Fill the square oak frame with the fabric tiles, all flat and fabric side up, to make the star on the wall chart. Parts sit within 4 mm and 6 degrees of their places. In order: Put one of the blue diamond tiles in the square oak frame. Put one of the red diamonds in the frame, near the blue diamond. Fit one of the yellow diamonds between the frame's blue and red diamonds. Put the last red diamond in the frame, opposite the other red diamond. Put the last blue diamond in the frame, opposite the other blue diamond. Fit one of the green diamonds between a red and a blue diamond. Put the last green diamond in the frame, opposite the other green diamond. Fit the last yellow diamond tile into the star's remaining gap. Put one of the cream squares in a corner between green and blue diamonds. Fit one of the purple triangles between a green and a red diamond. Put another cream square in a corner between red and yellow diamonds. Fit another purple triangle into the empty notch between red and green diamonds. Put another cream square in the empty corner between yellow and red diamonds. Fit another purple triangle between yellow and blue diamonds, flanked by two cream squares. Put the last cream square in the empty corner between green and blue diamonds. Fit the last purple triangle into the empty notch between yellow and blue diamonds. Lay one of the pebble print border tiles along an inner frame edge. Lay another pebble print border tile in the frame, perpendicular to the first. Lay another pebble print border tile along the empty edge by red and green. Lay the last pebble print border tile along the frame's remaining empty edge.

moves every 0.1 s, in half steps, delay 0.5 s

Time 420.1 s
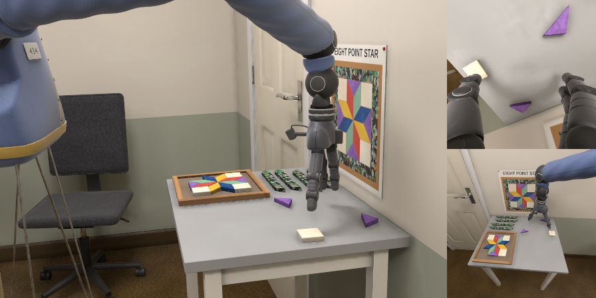C512 R559592528497600496555505583152t500408677i515591678m485591678e493466455

hold
R497502502499498498500
R498498501
hold
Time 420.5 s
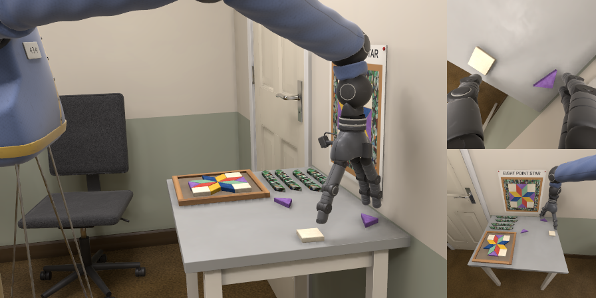C512 R568595515496600497579505561152t500408677i515591678m485591678e493467454

R497498502
R495510503
R495520503
R497522502
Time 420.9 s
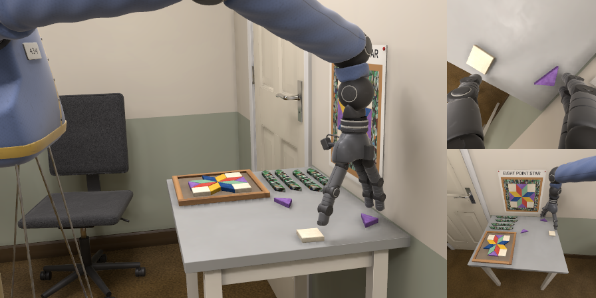C512 R568595515496600496579505561152t500408677i515591678m485591678e493467454

R498516501
R494506497
R486498492
R476494484
